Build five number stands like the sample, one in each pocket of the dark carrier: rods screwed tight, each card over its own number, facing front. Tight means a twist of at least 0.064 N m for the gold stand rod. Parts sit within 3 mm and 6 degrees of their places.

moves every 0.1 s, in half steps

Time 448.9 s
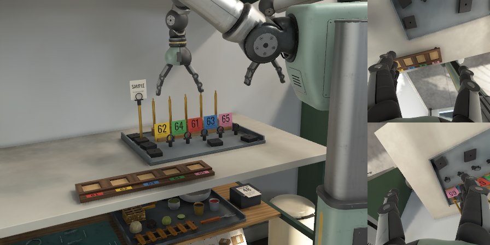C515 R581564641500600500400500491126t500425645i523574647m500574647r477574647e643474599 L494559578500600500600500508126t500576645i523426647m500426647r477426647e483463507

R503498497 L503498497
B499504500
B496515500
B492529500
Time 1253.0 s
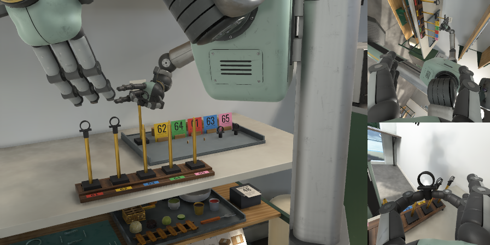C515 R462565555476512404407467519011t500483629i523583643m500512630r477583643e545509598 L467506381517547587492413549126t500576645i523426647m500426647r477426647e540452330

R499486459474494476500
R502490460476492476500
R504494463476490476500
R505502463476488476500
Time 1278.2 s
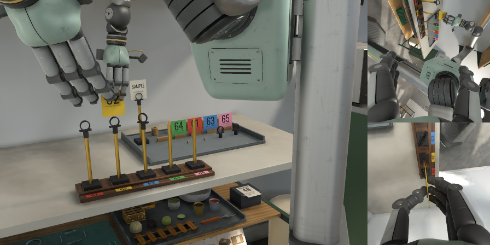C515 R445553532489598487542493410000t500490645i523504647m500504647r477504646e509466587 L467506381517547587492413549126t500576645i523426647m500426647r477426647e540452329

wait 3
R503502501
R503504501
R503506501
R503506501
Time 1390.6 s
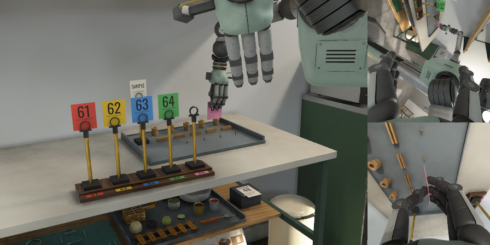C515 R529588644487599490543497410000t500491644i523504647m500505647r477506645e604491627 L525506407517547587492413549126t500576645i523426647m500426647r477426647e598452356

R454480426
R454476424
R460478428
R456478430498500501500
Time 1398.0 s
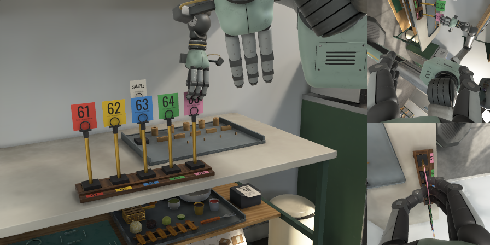C515 R506561560490598483540488409000t500490645i523504647m500505647r477506646e569472617 L525506407517547587492413549126t500576645i523426647m500426647r477426647e598453356

R502498499i500501500
Rt500499499i500501499m500501499r500501499
Ri500502500m500501500r500502500
R503498501t500495500i500505500m500505500r500505500
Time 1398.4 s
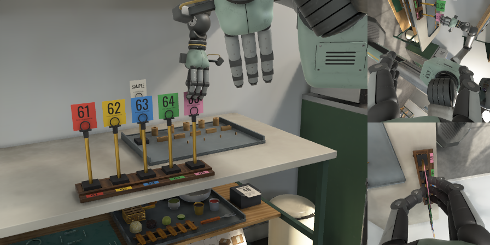C515 R506561560490598483540488409001t500488644i523506647m500507647r477508646e569472617 L525506407517547587492413549126t500576645i523426647m500426647r477426647e598453356

Rt500491500i500511500m500511500r500509501
Rt500488501i500513500m500513500r500512501
Rt500487501i500514500m500514500r500513501
Rt500487500i500513500m500513499r500513500
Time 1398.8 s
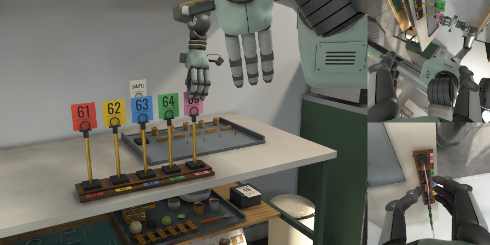C515 R506561560490598483540488409027t500476645i523520647m500521647r477521647e569472617 L525506407517547587492413549126t500576645i523426647m500426647r477426647e598453356

Rt500488500i500512500m500512500r500513500
Rt500488500i500512500m500512500r500513500
Rt500488500i500512500m500512500r500512500
Rt500487500i500512500m500512500r500512500
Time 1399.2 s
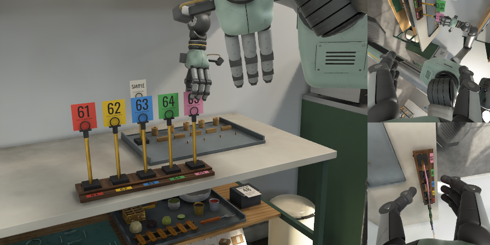C515 R506561560490598483540488409054t500463645i523535647m500535647r477536647e569472617 L525506407517547587492413549126t500576645i523426647m500426647r477426647e598453356

Rt500487500i500512500m500512500r500512500
Rt500487500i500512500m500512500r500512500
Rt500487500i500512500m500512500r500512500
Rt500487500i500512500m500512500r500512500
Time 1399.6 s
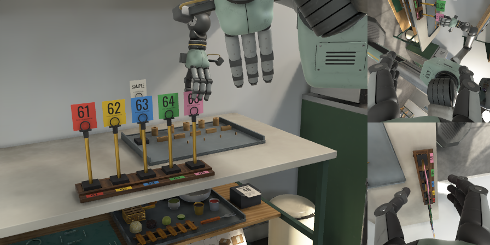C515 R506561560490598483540488409083t500448646i523549647m500549647r477550647e569472617 L525506407517547587492413549126t500576645i523426647m500426647r477426647e598453356

Rt500487500i500512500m500512500r500512500
Rt500486500i500512500m500511500r500511500
Rt500489500i500511500m500511500r500511500
Rt500488499i500511499m500511499r500511499
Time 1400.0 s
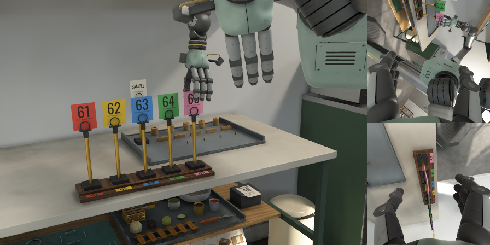C515 R506561560490598483540488409112t500434646i523564647m500563647r477565647e569472617 L525506407517547587492413549126t500576645i523426647m500426647r477426647e598453356

Rt500491500i500511499m500511499r500509500
Rt500494500i500509500m500509500r500508500
Rt500495500i500505500m500505500
hold
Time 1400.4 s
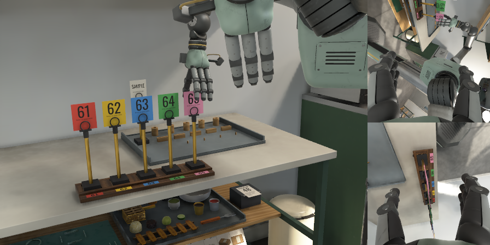C515 R506561560490598483540488409126t500425645i523574647m500574647r477575647e569472617 L525506407517547587492413549126t500576645i523426647m500426647r477426647e598453356

hold
R507498501
R511496506
R517492510
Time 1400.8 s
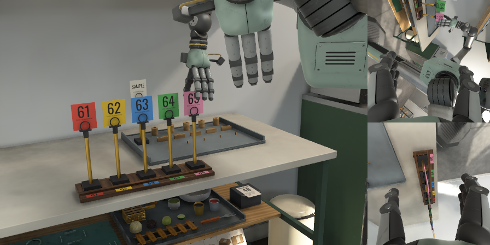C515 R507560560490598483540488409126t500424645i523574647m500574647r477575647e570472617 L525506407517547587492413549126t500576645i523426647m500426647r477426647e598453356

R525490513
R532486519
R539484524
R546482530
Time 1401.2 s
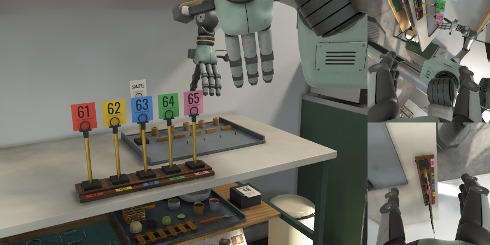C515 R514557564490598483540488409126t500424645i523574647m500574647r477575647e578472620 L525506407517547587492413549126t500576645i523426647m500426647r477426647e598453356

R552484538e561502519
R549492546
R544500555502500499500
R536510561503498501500
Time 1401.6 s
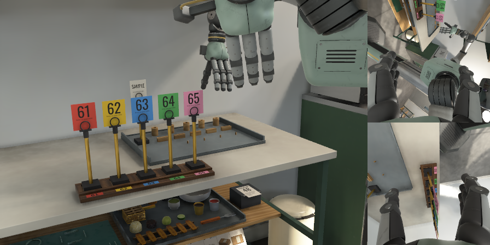C515 R524556575490598483540489409126t500424645i523574647m500574647r477575647e591474624 L525506407517547587492413549126t500576645i523426647m500426647r477426647e598452356

R528514569504498500500
R527516571504500500500
R525516572505500502500
R524518570
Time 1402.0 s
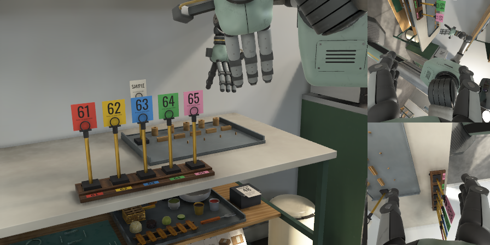C515 R529560590489598486541492409126t500424645i523574647m500574647r477575647e603480626 L525506407517547587492413549126t500576645i523426647m500426647r477426647e598452356

R524518564503498501500
R521514557504498500500
R517510549
R512508538503500501500
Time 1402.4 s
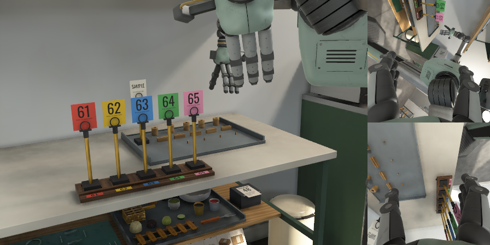C515 R533563602488599487542493409126t500424645i523574647m500574647r477575647e611485626 L525506407517547587492413549126t500576645i523426647m500426647r477426647e598452356

R510506528
R507504516503500501500
R506500508
R504498505
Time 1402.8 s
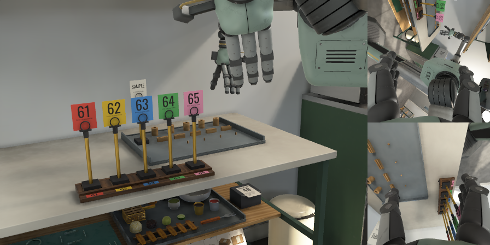C515 R534564606488599488542494409126t500424645i523574647m500574647r477575647e613486626 L525506407517547587492413549126t500576645i523426647m500426647r477426647e598452356

hold
hold
R502500499
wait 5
R503498497
hold
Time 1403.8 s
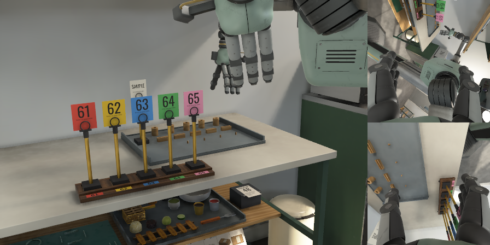C515 R534564606488599489542495409126t500424645i523574647m500574647r477575647e613486626 L525506407517547587492413549126t500576645i523426647m500426647r477426647e598452356

hold
hold
hold
hold
